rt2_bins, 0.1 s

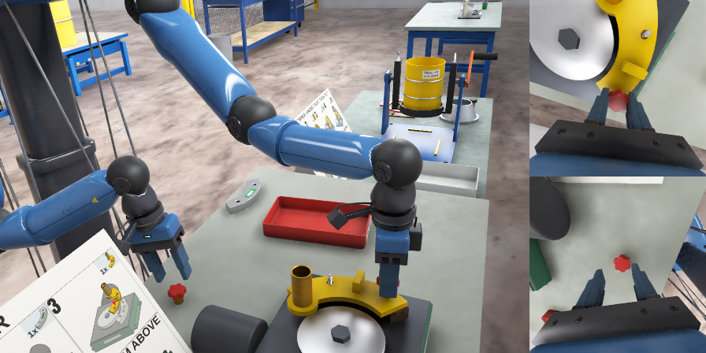R 329 -13 77, 16 13 -98, -83 -52 -20, 48. L 700 171 124, 0 0 -100, -50 87 0, 32. Base. Camera 990 -402 657, -62 63 -46, 74 67 -7

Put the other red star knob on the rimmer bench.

0 128 128 128 128 128 128 125 128 128 128 128 129 169 196 128 128 128
